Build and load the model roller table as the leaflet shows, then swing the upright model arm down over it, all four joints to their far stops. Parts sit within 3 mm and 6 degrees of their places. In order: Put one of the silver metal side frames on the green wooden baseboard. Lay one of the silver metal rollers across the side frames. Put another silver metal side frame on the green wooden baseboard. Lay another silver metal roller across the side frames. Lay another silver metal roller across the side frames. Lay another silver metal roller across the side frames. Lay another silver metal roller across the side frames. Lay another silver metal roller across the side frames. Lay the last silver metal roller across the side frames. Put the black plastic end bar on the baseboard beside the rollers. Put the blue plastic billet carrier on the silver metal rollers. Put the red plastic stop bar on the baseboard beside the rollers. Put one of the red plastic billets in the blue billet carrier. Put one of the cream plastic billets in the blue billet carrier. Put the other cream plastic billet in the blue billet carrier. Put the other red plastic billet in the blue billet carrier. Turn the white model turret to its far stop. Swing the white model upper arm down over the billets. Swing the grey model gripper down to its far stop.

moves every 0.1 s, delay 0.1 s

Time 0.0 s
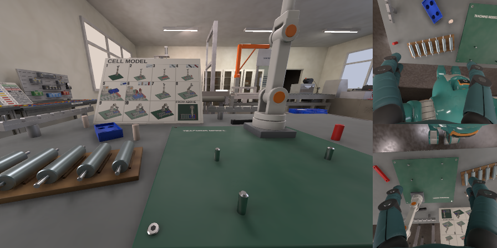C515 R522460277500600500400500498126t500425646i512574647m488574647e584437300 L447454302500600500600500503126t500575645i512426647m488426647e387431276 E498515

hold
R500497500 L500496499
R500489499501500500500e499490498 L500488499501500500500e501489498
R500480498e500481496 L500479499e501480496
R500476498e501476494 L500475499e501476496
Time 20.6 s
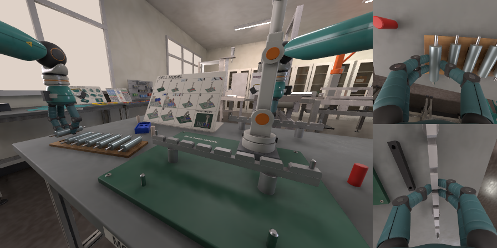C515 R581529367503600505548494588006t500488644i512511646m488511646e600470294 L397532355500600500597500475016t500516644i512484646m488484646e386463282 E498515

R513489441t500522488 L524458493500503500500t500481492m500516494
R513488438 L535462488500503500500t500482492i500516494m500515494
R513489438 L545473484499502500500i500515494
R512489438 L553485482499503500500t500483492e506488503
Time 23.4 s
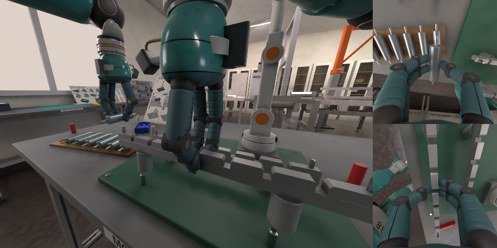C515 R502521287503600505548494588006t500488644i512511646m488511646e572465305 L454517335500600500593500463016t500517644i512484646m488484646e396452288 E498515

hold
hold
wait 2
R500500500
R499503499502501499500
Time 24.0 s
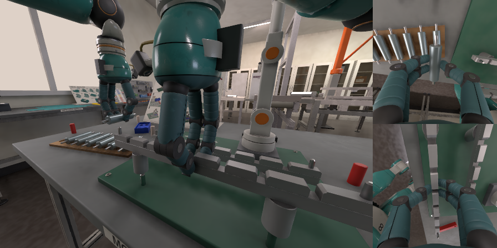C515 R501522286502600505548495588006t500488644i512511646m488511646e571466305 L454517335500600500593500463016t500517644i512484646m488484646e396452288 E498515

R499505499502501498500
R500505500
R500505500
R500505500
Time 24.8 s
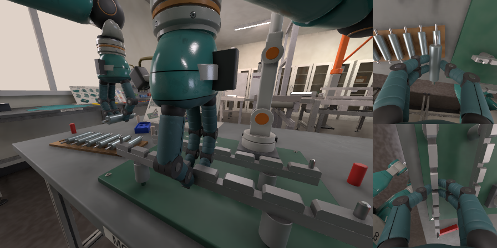C515 R500526286504600507549492587006t500488644i512511646m488511646e569469305 L454517335500600500593500463016t500517645i512484646m488484646e396452288 E498515

R500504500
R500505500
R500505500 Li500513495m500513495
Lt500485494
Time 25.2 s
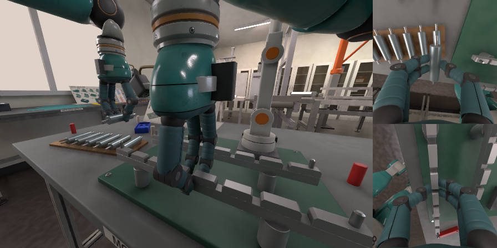C515 R500528286504600507548492587006t500488644i512511646m488511646e569470305 L454517335500600500593500463016t500517645i512484646m488484646e396452288 E498515

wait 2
R500501500t500514494i500488495m500488495
Rt500504499i500496499m500496499
R499499500t500499500i500501500m500501500
R499498500t500498500i500502500m500502500
R499493500t500497499i500503499m500503499
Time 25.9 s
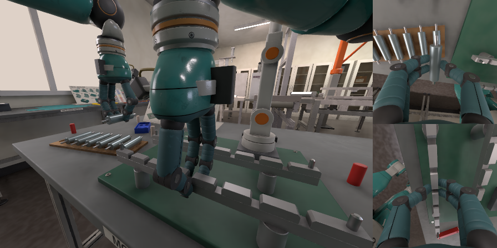C515 R500529286504600507549492587010t500486645i512512647m488512647e569470305 L454517335500600500593500463016t500517645i512484646m488484646e396452288 E498515

R500486499t500496500i500505500m500505500 L501499499
R505481499t500494500i500507500m500507500 L505493496500500499500
R510476499m500505500 L512487492500501498500
R517465499m500503500 L524488484499501498500
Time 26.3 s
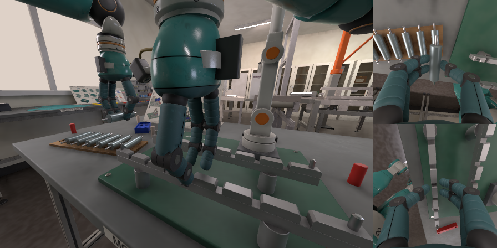C515 R501522286504600507549492587020t500481645i512518646m488518646e570467305 L456515334501600500593499463016t500517645i512484646m488484646e396451288 E498515

R523455499499500500500 L535493477498502497500e512493506
R531450500 L543497471498502497500
R537450502499500500500 L547499468498502496500
R544457506498500500500 L549500467498502496500
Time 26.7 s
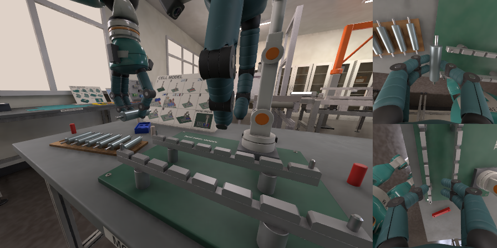C515 R512503286503600506549493587024t500479645i512520646m488519646e580456302 L471513323505600498592495460016t500517645i512484646m488484646e401449290 E498515

R551466510498500501500 L549500468499503496500
R557480513 L549500468498503496500
R560492513499500500500 L549500468498502495500e530498511
R561498510 L548500468498502495500e534497510
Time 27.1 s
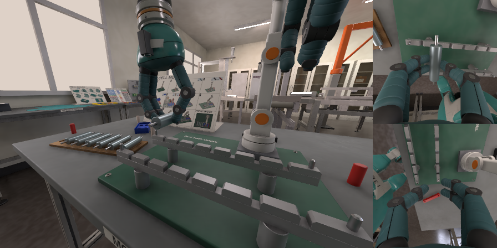C515 R535491290502600504549496587024t500479645i512520646m488519646e603450289 L493513309510599495590488457016t500517645i512484646m488484646e412449296 E498515

R561500505499500500500 L547500468498502496500
R561500496498500500500 L547504467498502496500
R561500489 L546508468498503496500
R562499484 L543514470499503495500
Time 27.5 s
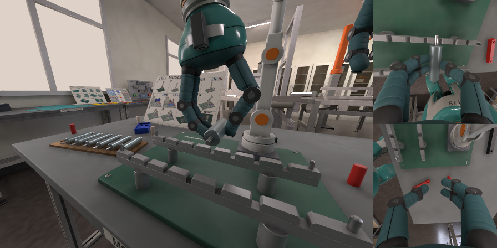C515 R562491290501600502549498587024t500479645i512520646m488519646e626450264 L513514294516598492587482455016t500517645i512484646m488484646e427449300 E498515

R562499482499500500500 L539519473499502496500
R558500483e503476418 L530519479499501497500
R553503486499500500500e496484435 L521515486499501497500e519508501
R540507491 L510509493
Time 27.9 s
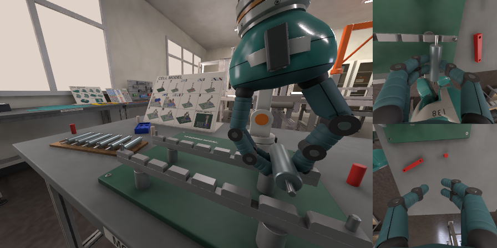C515 R587491283500600501549499587024t500479645i512520646m488519646e633440227 L529522284520597490585477452016t500517645i512484646m488484646e443454302 E498515

R527508495
R514506498
hold
R501500500500500500500
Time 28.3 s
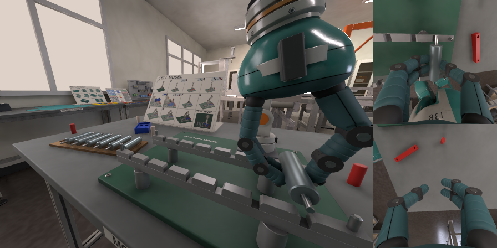C515 R597493281500600500549500587024t500479645i512520646m488519646e631437214 L530523283522597490584476452016t500517645i512484646m488484646e445455302 E498515

R500500500
hold
hold
L500501500
L501504501499500501500
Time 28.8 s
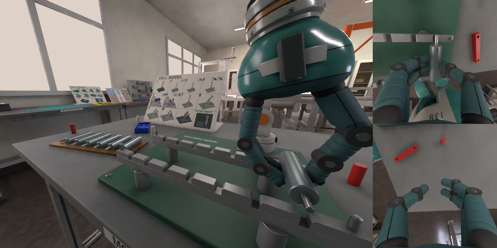C515 R597493281500600500549500587024t500479645i512520646m488519646e631437214 L530523283522597490584476452016t500517645i512484646m488484646e445455302 E498515

L502506501
L501505500
L500504500
L500504500
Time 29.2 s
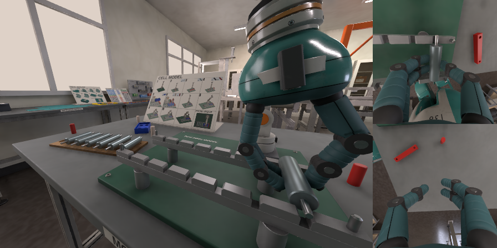C515 R597493281500600500549500587024t500479645i512520646m488519646e631437214 L531525283521597489585476452016t500517645i512484646m488484646e446456302 E498515

L500505500
L500505500
L500504500
L500503500t500486495
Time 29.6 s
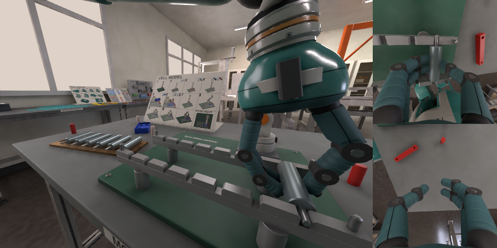C515 R597493281500600500549500587024t500479645i512520646m488519646e631437214 L531527283521597489585476452016t500517645i512484646m488484646e446457302 E498515

hold
hold
Lt500488496i500511496m500511496
L499500501t500495498i500505498m500505498
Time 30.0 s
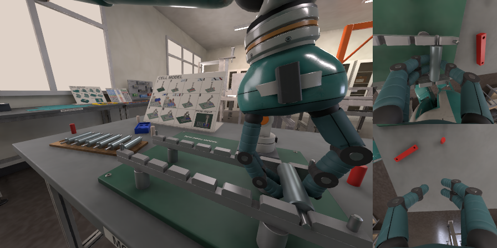C515 R597493281500600500549500587024t500479645i512520646m488519646e631437214 L531528283521597489585476452016t500518645i512484646m488484646e446458302 E498515

Lt500501500i500499500m500499500
L498498501t500502500i500498500m500498500
L498493501t500502500i500497500m500497500
L499488501t500503500i500496500m500496500
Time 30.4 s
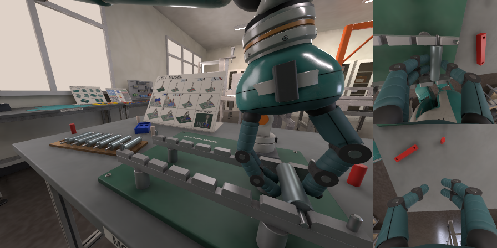C515 R597493281500600500549500587024t500479645i512520646m488519646e631437214 L530527283521597489585476452020t500520646i512483646m488483646e445458302 E498515

L498484501i500496500m500496500
L495482503t500501500i500499501m500499501
L488477506500499501500i500500501m500500501
L480475510500498502500m500500501
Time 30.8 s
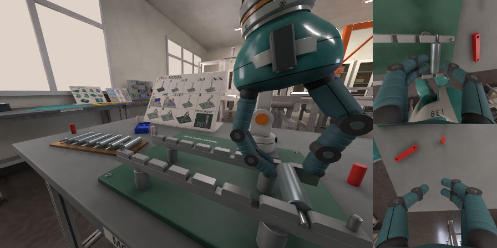C515 R597493281500600500549500587024t500479645i512520646m488519646e631437214 L528520284521597489585476452026t500522646i512479646m488479646e443454302 E498515

L469482517500498502500i500499500
L458492524501498502500i500499500e461492495
L450499528501497503500
L447500529501497503500
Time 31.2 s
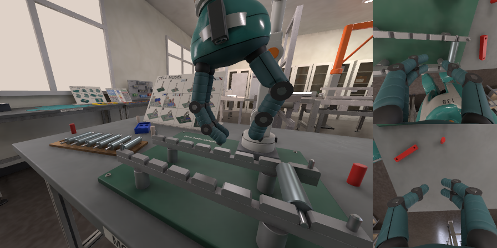C515 R597493281500600500549500587024t500479645i512520646m488519646e631437214 L513513293518598491587480455026t500522646i512479647m488479647e431450300 E498515

L446501529501497503500
L447501530501497503500
L447500530501497504500
L446499529501497504500
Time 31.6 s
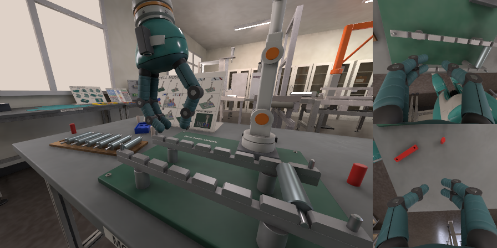C515 R597493281500600500549500587024t500479645i512520646m488519646e631437214 L490514306515599493590484459026t500522645i512479647m488479647e411450295 E498515

L446499529501497503500e467497481
L445500529501497503500
L446499529501496503500
L447499529501496503500
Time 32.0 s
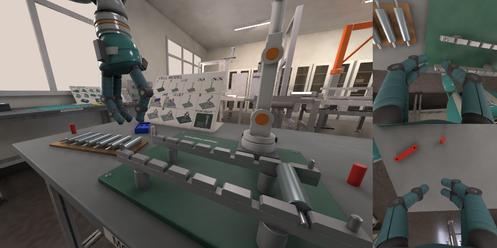C515 R597493281500600500549500587024t500479645i512520646m488519646e631437214 L466513318511599495592488463026t500522645i512479647m488479647e396450287 E498515

L447498530502497503500
L447499531502497503500
L446500531501497504500e489500490
L446502530501497504500e493499494
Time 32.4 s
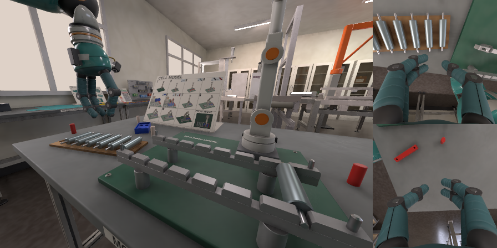C515 R597493281500600500549500587024t500479645i512520646m488519646e631437214 L443513332507600497594492468026t500522645i512479647m488479647e387452281 E498515

L448507530502497503500
L449513529502497503500
L451518528501497503500
L455522525501497503500
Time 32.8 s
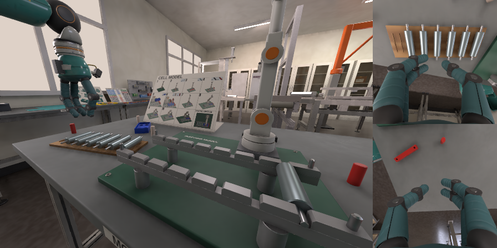C515 R597493281500600500549500587024t500479645i512520646m488519646e631437214 L420517345503600499596497472026t500522645i512479647m488479647e384453279 E498515

L464521520501498503500
L475517514501499502500
L487510507501499501500
hold
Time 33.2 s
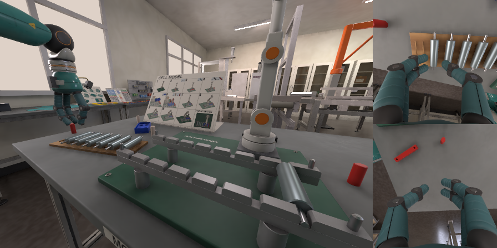C515 R597493281500600500549500587024t500479645i512520646m488519646e631437214 L406525352500600499597499475026t500522645i512479647m488479647e386458281 E498515

hold
hold
hold
L501510500
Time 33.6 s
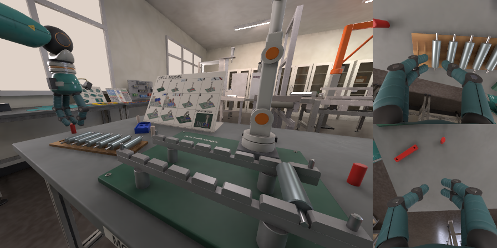C515 R597493281500600500549500587024t500479645i512520646m488519646e631437214 L406525353500600500597500475026t500522645i512479647m488479647e385459281 E498515

L501520500
L501524499
L502522499501500500500
L502519499
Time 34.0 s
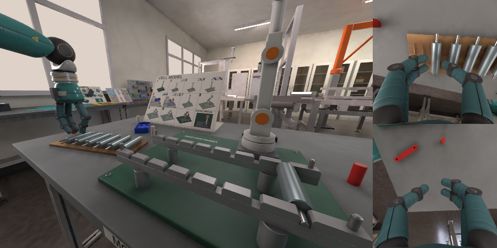C515 R597493281500600500549500587024t500479645i512520646m488519646e631437214 L406533352500600500597500475026t500522645i512479647m488479647e386462282 E498515

L500516500t500496500i500505500m500505500
L499509501t500495500
L499504500t500499500i500501500m500502500
L500502500t500492497i500506498m500506498
